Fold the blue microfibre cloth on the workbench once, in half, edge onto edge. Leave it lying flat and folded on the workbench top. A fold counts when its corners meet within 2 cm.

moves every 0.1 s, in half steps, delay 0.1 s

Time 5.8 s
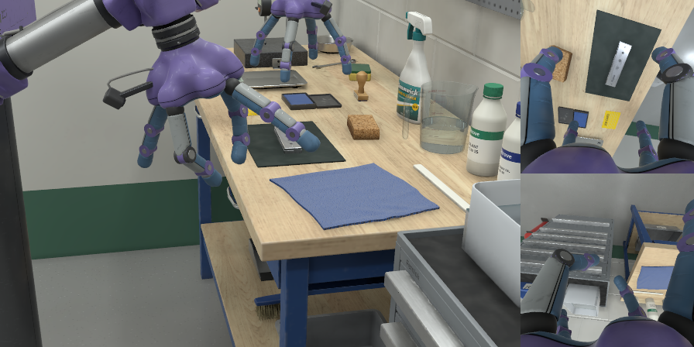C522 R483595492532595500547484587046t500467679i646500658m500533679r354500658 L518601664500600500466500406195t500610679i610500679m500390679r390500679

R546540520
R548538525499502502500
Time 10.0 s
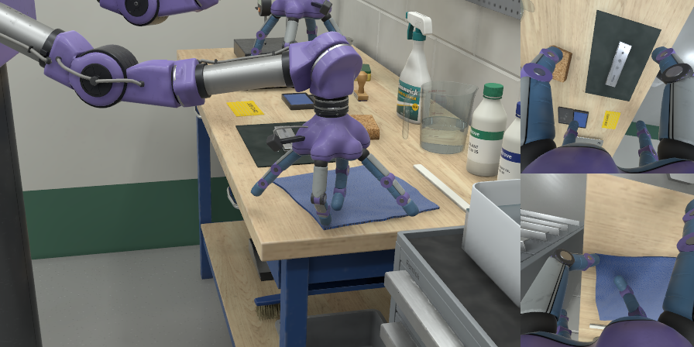C522 R528640553505600498539500592046t500467679i646500658m500533679r354500658 L518601664500600500466500406195t500610679i610500679m500390679r390500679

R500502500
R500504500
R500506500
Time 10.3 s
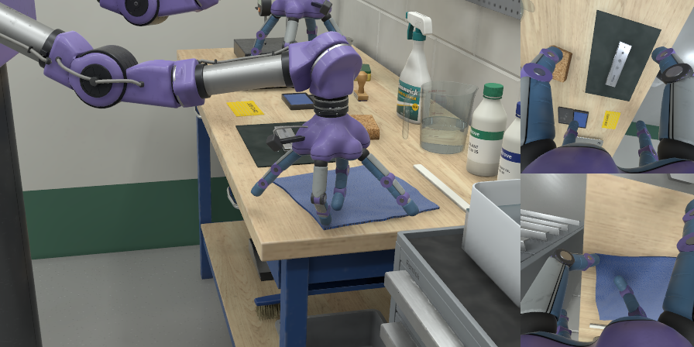C522 R528640553505600498539500592046t500467679i646500658m500533679r354500658 L518601664500600500466500406195t500610679i610500679m500390679r390500679

R502508501
R502508501
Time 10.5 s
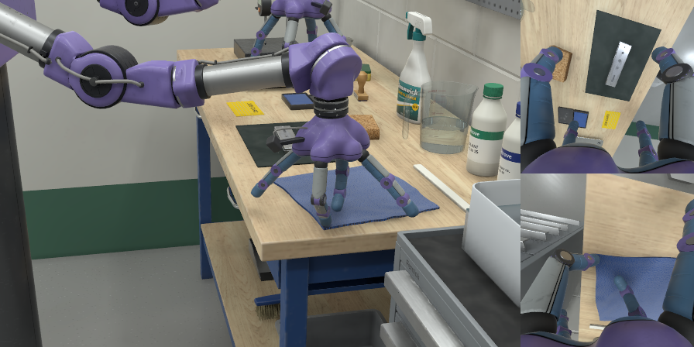C522 R528640553505600498539500592046t500467679i646500658m500533679r354500658 L518601664500600500466500406195t500610679i610500679m500390679r390500679

R501506498
R501506498
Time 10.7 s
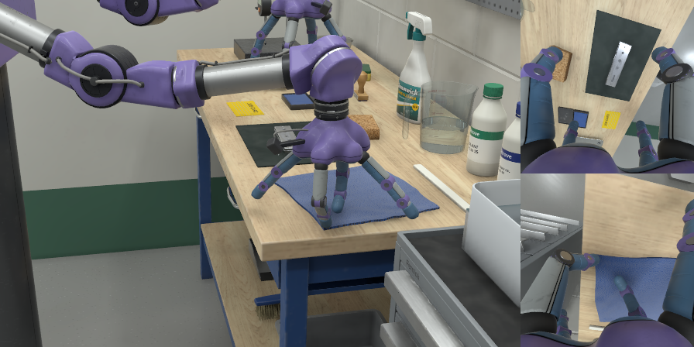C522 R528641553505600498539500592046t500467679i646500658m500533679r354500658 L518601664500600500466500406195t500610679i610500679m500390679r390500679

R500506500
R500506500
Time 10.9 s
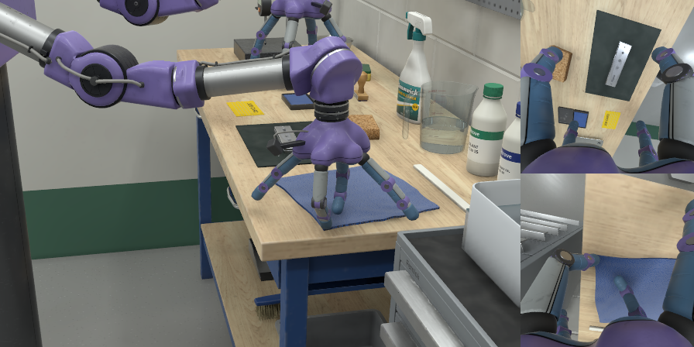C522 R528642552505600498539500592046t500467679i646500658m500533679r354500658 L518601664500600500466500406195t500610679i610500679m500390679r390500679

hold
hold
Rt500505500m499496500
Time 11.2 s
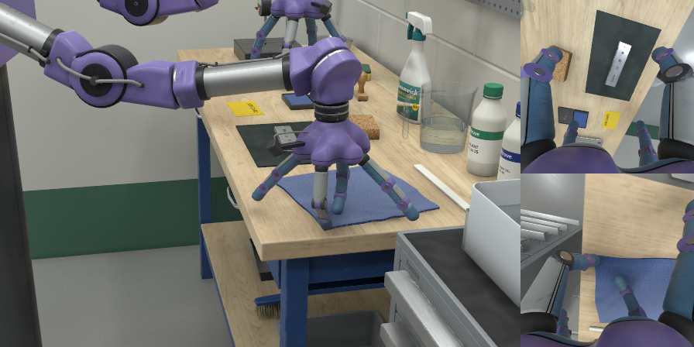C522 R528642553505600498539500592045t500467679i646500658m500532678r354500658 L518601664500600500466500406195t500610679i610500679m500390679r390500679

R498506499
Rt500505500m500496500
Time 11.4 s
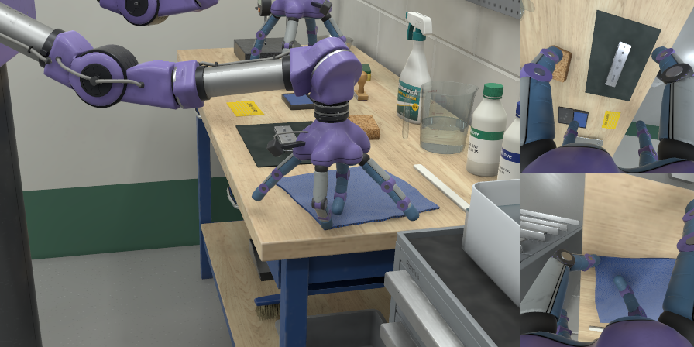C522 R528642553505600498539500592041t500470679i646500658m500531678r354500658 L518601664500600500466500406195t500610679i610500679m500390679r390500679

R498508499t500504500m500496500
Rt500504500m500496500
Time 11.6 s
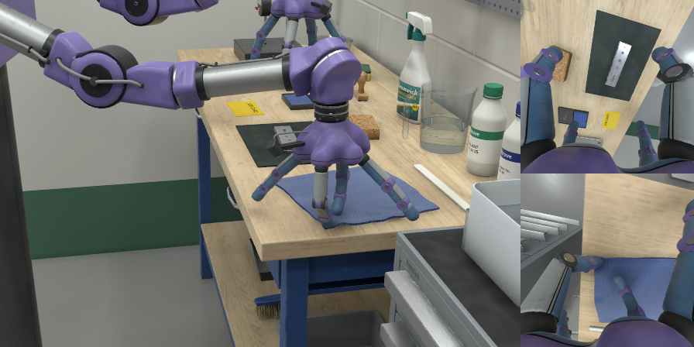C522 R528642553505600498539500592036t500473679i646500658m500529678r354500658 L518601664500600500466500406195t500610679i610500679m500390679r390500679

Rt500504501m500496501
Rt500504501m500497501
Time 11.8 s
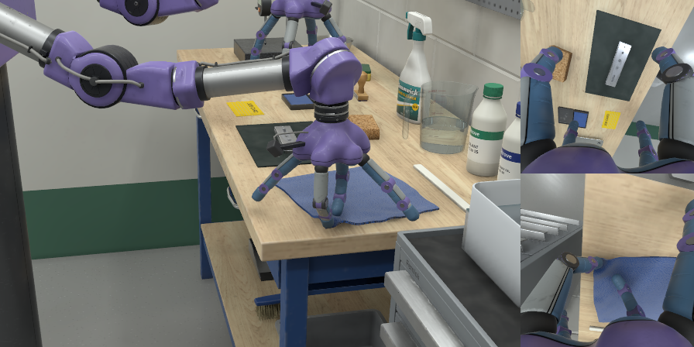C522 R528642552505600498539500592029t500476679i646500658m500525678r354500658 L518601664500600500466500406195t500610679i610500679m500390679r390500679

Rt500505500m500496500
Rt500506500m500495500
